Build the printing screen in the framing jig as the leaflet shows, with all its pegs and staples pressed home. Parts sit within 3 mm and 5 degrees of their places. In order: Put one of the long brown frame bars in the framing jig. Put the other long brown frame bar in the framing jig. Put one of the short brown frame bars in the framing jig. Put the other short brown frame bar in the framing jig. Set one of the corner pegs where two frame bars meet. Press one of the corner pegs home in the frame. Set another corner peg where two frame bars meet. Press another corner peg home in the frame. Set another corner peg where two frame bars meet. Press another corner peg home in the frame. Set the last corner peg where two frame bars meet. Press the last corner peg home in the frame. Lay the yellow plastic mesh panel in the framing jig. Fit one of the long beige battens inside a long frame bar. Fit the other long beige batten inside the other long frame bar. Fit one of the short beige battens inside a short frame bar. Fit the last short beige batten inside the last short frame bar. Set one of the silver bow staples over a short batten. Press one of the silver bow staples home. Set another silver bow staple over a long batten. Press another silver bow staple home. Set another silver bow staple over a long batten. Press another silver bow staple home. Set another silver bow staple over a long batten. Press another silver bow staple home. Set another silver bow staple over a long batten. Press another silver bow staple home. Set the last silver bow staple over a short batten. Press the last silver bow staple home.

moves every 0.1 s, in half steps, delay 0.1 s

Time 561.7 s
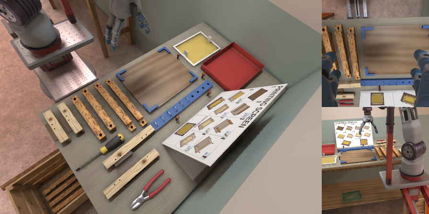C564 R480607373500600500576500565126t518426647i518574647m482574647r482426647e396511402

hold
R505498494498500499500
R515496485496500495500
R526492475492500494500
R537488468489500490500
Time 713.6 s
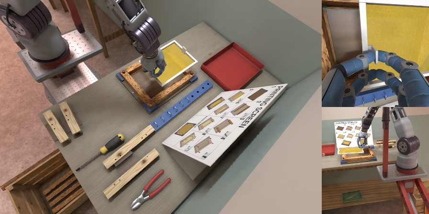C564 R505648363520596520573472563000t519494645i518507646m482506645r482497645e430520375

R459504462
R467510472t500528482i500455461
R474514480
R486518488
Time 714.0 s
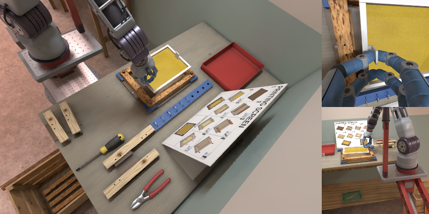C564 R497649356520596520573472563000t519494645i518507646m482506645r482497645e427520372

R496516495
R500510500
R502504501
hold
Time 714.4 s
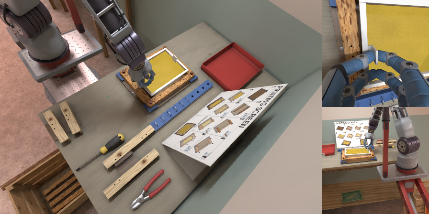C564 R496652355520596520573472563000t519494645i518507646m482506645r482497645e428521371

hold
Ri501455460
R500500500501500498500
hold
hold
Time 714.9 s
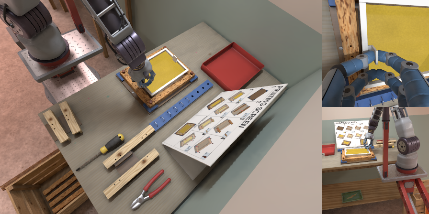C564 R496652355520596520572472563000t519494645i518507646m482506645r482497645e428521371

R496502498501500498500
R496504495502500496500
R496506495503500495500
R496506498
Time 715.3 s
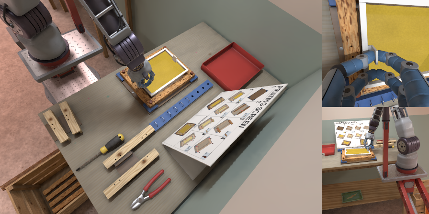C564 R496653354522595521572470563000t519494645i518507646m482506645r482497645e428521370

R497508501
R498512499
R498512499
R499510497
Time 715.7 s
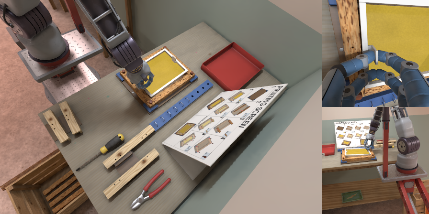C564 R495655354523595521572469562000t519494645i518507646m482506645r482497645e429522369

R500508500
R500508500
R500506500
R500502500
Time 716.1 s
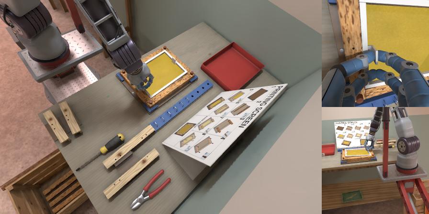C564 R495657354523595521572469562000t519494645i518507646m482506645r482497645e430522369

hold
hold
Ri501454459
hold
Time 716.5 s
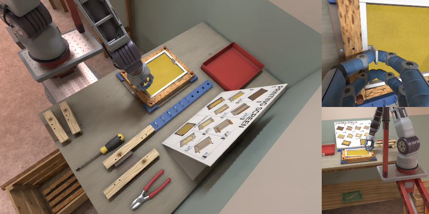C564 R495657354523595521572469562000t519494645i518507646m482506645r482497645e430522369

R500500500
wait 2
R502502501499500502500
R503502504498500504500
R503504504495500504500
R502502501495500506500t499528483i501454459
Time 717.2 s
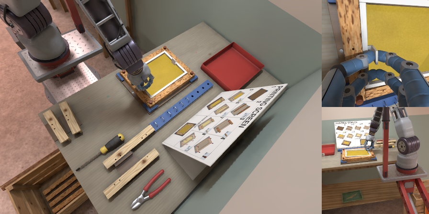C564 R495657355521596520572471563000t519494645i518507646m482506645r482497645e431522369

R502504501495500506500
R502504501495500504500
R501504503497500505500
R502504501497500505500
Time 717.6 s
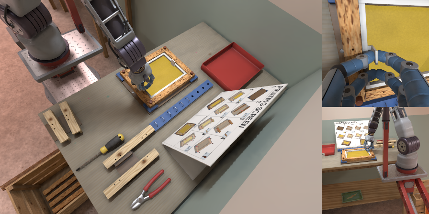C564 R496658355517597516573476564000t518494645i518506646m482506645r482497645e432523370

R502502501495500506500
R502502501495500506500
R502500501495500504500
R502502501495500504500
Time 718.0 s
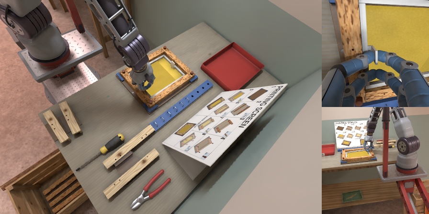C564 R496659355513598513574482565000t518494645i518506646m482506645r482497645e434524371

R502502501495502504500
R502504501495502506500
R500502500495500506500
R499502502495500506500
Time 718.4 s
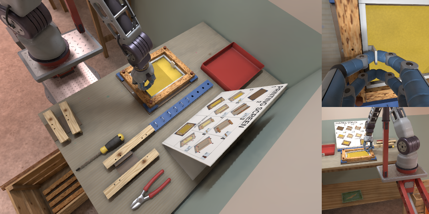C564 R496659355509599509575487564000t518493645i518506646m482506645r482497645e435524373

R502502501495500504500
R502502501495500504500
R500502500495500504500
R502502501495500504500
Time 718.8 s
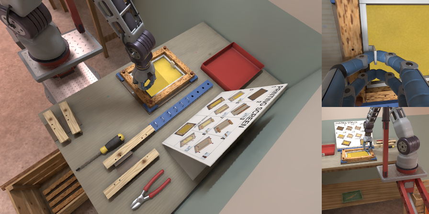C564 R496660355506600506576492565000t518493645i518506646m482506645r482497645e436525374

R502502501496500503500
hold
hold
hold
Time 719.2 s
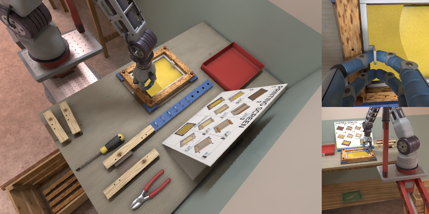C564 R496660355504600504576494565000t518492646i518506646m482506645r482496646e437525374

hold
Rt500516492i500473483m500476486r500524485
Rt500499500i500499500m500499500r500501500
Ri500501500m500501500r500499500
hold
Rt500500499i500500499m500500499r500500499
Ri500500499
Rt500496500i500504500m500503500r500496500
Rt500494500i500506499m500504500r500493500
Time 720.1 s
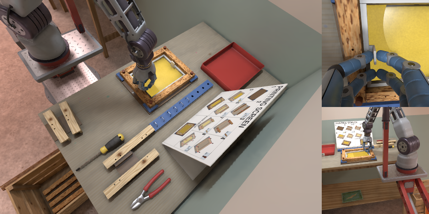C564 R496660355504600504576494565004t518489646i518509646m482509646r482493646e437525374

Rt500495501i500505500m500504501r500493501
Rt500499501m500503501
hold
Rt500501500
Rm500501500r500499500
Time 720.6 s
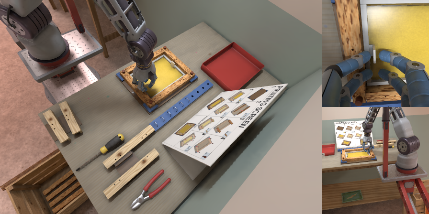C564 R496660355504600504576494565012t518486646i518514646m482514647r482486647e437525374

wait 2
R500482500499502502500
R500464500498502504500
R500444500495502504500
R499438497495504506500
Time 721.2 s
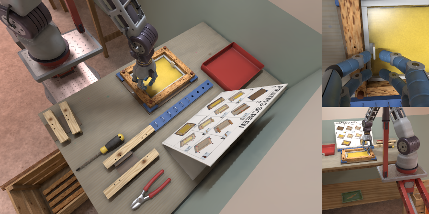C564 R496653355502600502577497564012t518486646i518514646m482514647r482486647e433522376

R499456497
R501484498
hold
hold
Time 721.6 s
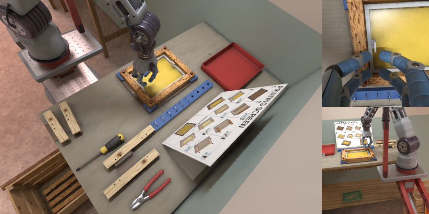C564 R496648354501600501578499563012t518486646i518514646m482514647r482486647e431520378

R496498478500514500500t500498500i500502500m500502500r500498500
R491494452499528502500t500494500i500506500m500506500r500494500
R489494440499536502500t500491500i500509500m500509500r500491500
R490498443500536500500t500490500i500510500m500511500r500490500
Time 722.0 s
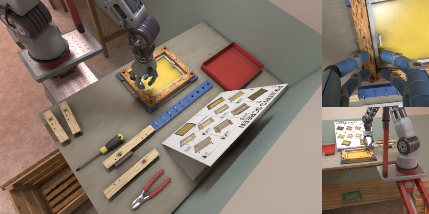C564 R495647347500600500587500550023t518480646i518519646m482519647r482481647e430521374

R490500445500536500500t500491500i500510500m500510500r500490500
R490502445500536500500
R490500445500536500500
R490500445500534500500
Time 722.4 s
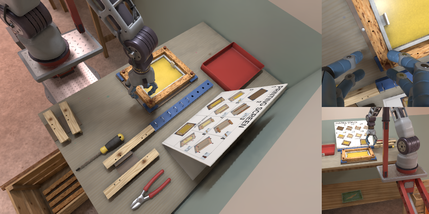C564 R492647335500600501597500525041t518472646i518528646m482528647r482472647e430522369

R490502445500534500500
R489502444499536502500
R490500445499536502500
R493498444498536499500
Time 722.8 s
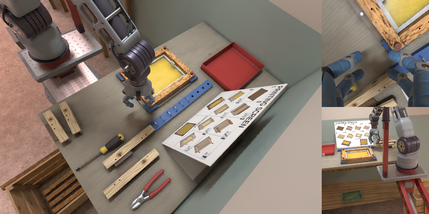C564 R490647323500600501600500500041t518471646i518529646m482529647r482471647e430524363

R491500443498536499500
R491500443500534500500
R491500443500534500500
R490500443500536500500
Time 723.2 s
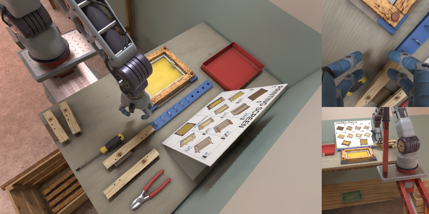C564 R489647311500600501597500474041t518471646i518529646m482529647r482471647e430526357

R487500443499536502500
R487498443499536502500
R490498445498536499500
R489502447500534500500
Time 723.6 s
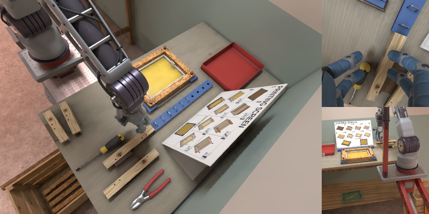C564 R486647299500600501586500449041t518471646i518529646m482529647r482471647e429529351

R489502447500534500500
R491502448500532500500
R493504453498528499500
R493510462498524499500
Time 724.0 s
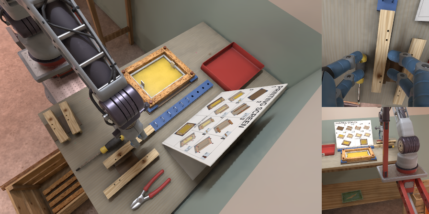C564 R484647289500600501572500431041t518471646i518529646m482529647r482471647e429532345

R495522475500516500500
R500532487500508500500
R501532494
R500524500
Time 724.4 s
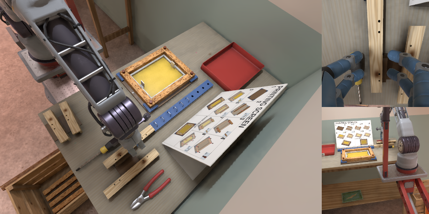C564 R484653285500600501567500425041t518471646i518529646m482529647r482471647e431536342

R500512500
hold
hold
hold
R500512500498502504500t500501500i500499500m500498500r500502500
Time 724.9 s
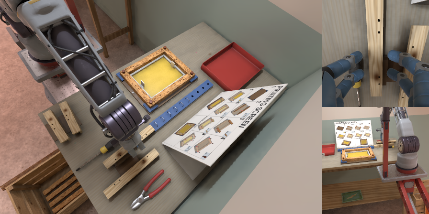C564 R484654285500600500567500426041t518471646i518529646m482529647r482471647e431536341

R500524500497502505500t500505499i500493499m500492499r500508499
R501530498t500501500i500499500m500499500r500501500
R499526497497500501500r500499500
R498526499497500501500
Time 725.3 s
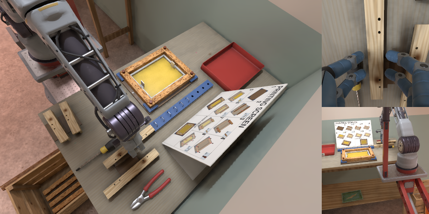C564 R484659285498600499566501425036t518474646i518526646m482525646r482475646e434539340

R499526502i500501500
R500522500
R500514500
R500506500
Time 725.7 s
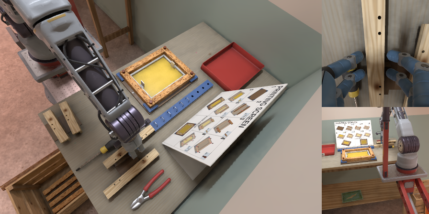C564 R483664285498600498566500425039t518473646i518527646m482527646r482473646e435541339

R500504500
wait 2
R500506500m500501501
R500508500
R499508502
hold
R499508502m500502502
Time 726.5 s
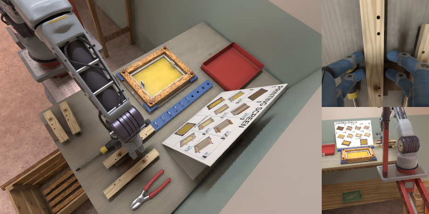C564 R484664285498600497566499425039t518473646i518527646m482526646r482473646e435541339

Rm500502502
Rm500503502
hold
Rt500501500i500499500m500501501r500501500
Rt500505500i500495500m500496501r500505500
Rt500508500i500492500m500493501r500508500
Rt500505500i500496500m500495501r500505500
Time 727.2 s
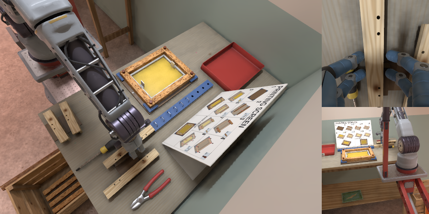C564 R484664284498600497566499425030t518477647i518524646m482525646r482477647e435541339

Rt501500500i500501500r500505500
Rt500499500m500495500r500499500
Rt500503499i500496499m500497499r500503499
Rt500507498i500490498m500491498r500508497
Rt500510497i500486496m500487497r500513496
hold
